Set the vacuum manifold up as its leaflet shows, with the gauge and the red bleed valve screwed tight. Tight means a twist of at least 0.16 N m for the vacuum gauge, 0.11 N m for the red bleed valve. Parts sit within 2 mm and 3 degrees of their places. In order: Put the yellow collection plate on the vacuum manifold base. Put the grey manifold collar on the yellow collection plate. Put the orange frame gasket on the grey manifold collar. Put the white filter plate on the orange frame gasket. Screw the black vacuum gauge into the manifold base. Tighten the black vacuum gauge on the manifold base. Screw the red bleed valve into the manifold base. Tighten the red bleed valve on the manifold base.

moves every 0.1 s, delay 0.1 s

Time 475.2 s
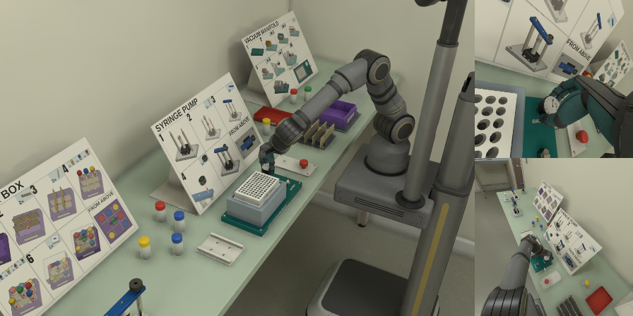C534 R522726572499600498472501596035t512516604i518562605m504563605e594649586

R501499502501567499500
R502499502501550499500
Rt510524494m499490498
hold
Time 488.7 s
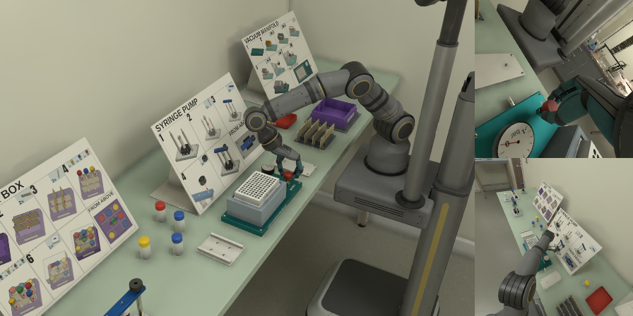C534 R538727564500600500597500478021t512522604i518555605m503556605e585657584

R500504501
hold
hold
R501502501500521500500
R501502500500542500500e512488508
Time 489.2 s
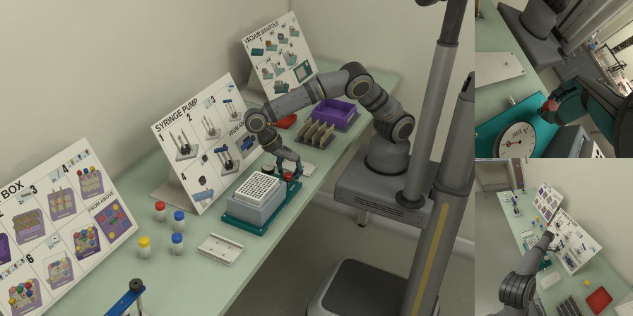C534 R538728564500600500597500478021t512522604i518555605m503556605e585657584

R501502500500560500500
R501502499500568500500
R501502499499571499500
R500501499499572499500
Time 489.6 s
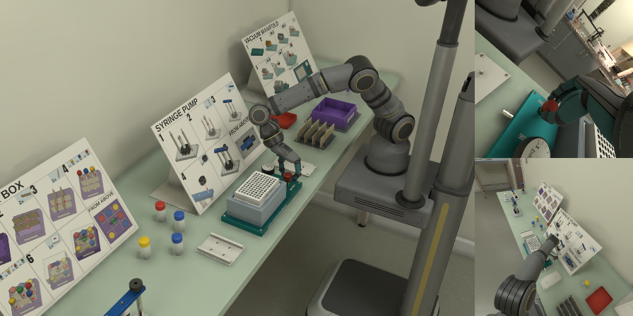C534 R539728564499600501575501434021t512522604i518554605m503556605e589652587

R500501499499572500500
R500501499499572500500
R499501499500572500500
R499501500499571500500
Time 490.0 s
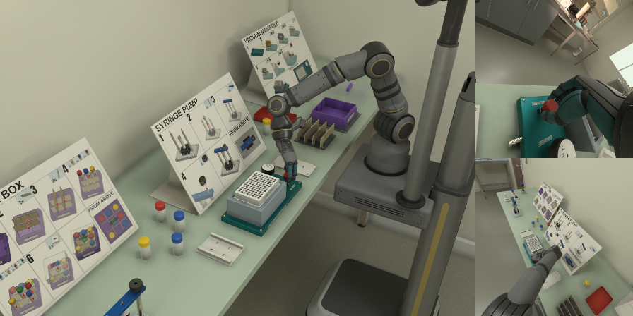C534 R539728563500600501510501401021t512521604i518554605m503556605e602644593

R499501500499567500500
R499502501499562500500t502512497
R499502501500555500500
R499501501499547500500
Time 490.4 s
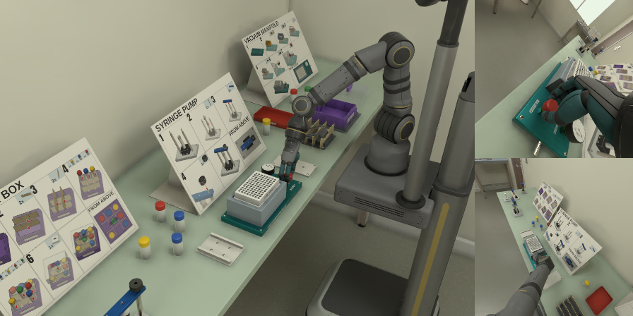C534 R539728562501600501442501419021t512522604i518554605m503556605e616640600

R499501501499539501500
R499501501499534501500
R500501500499532501500
R500501500500533500500
